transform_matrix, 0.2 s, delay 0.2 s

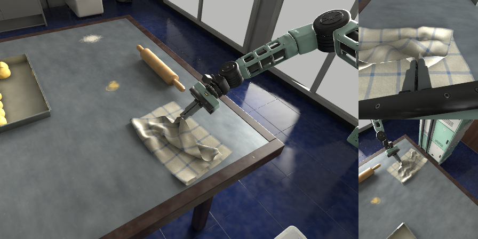R 726 165 47, 0 87 -49, 95 14 26, 2. Camera 199 568 665, 58 -42 -69, -55 -84 5
matrix: -0.298 0.955 0.004 0.726 0.468 0.142 0.872 0.165 0.832 0.261 -0.489 0.047; gripper: 0.002

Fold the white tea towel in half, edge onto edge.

matrix: -0.298 0.955 0.004 0.739 0.468 0.142 0.872 0.160 0.832 0.262 -0.489 0.054; gripper: 0.004
